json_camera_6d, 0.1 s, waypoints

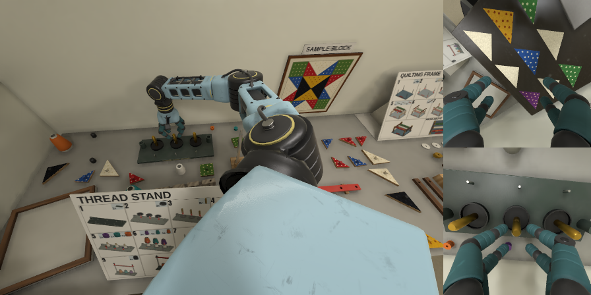R -212 -65 763, 0 62 79, -98 17 -13, 28, tips 19 -22 130, 19 22 131, -19 22 131, -19 -22 131. L -482 345 137, 0 61 79, -55 66 -51, 80, tips 18 48 131, 19 -48 131, -19 -49 131, -19 48 131. Base. Head -64 52. Camera 634, 0 -61 -79
{"right": {"position": [-0.212, -0.065, 0.763], "rotation": [0.213, 0.770, -0.602, -0.977, 0.165, -0.134], "gripper": 0.028, "thumb": [0.019, -0.022, 0.130], "index": [0.019, 0.022, 0.131], "middle": [-0.019, 0.022, 0.131], "ring": [-0.019, -0.022, 0.131]}, "left": {"position": [-0.482, 0.345, 0.137], "rotation": [0.833, 0.440, -0.336, -0.554, 0.658, -0.510], "gripper": 0.080, "thumb": [0.018, 0.048, 0.131], "index": [0.019, -0.048, 0.131], "middle": [-0.019, -0.049, 0.131], "ring": [-0.019, 0.048, 0.131]}, "base": [0.000, 0.000, 0.000], "head": [-1.111, 0.910]}

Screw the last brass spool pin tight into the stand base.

{"right": {"position": [-0.221, -0.061, 0.760], "rotation": [0.731, 0.541, -0.416, -0.683, 0.577, -0.448], "gripper": 0.028, "thumb": [0.019, -0.022, 0.130], "index": [0.019, 0.023, 0.131], "middle": [-0.019, 0.022, 0.131], "ring": [-0.019, -0.022, 0.131]}, "left": {"position": [-0.482, 0.345, 0.137], "rotation": [0.837, 0.436, -0.331, -0.547, 0.660, -0.514], "gripper": 0.080, "thumb": [0.018, 0.048, 0.131], "index": [0.019, -0.048, 0.131], "middle": [-0.019, -0.048, 0.131], "ring": [-0.019, 0.048, 0.131]}, "base": [0.000, 0.000, 0.001], "head": [-1.107, 0.911]}
